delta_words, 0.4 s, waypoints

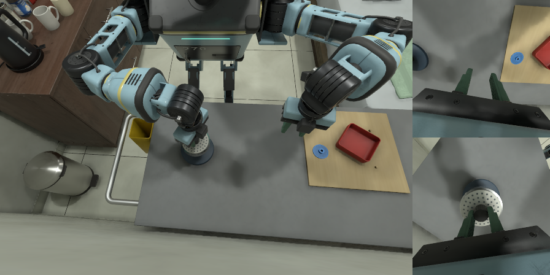R -64 602 251, 1 100 0, 51 0 86, 29. L 228 535 245, 0 100 0, 97 0 -26, 40. Base. Camera 709, -4 92 39, 100 5 0

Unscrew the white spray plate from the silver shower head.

R left 2 ccw 46 tipleft 1 close 29 L left 1 B500500500
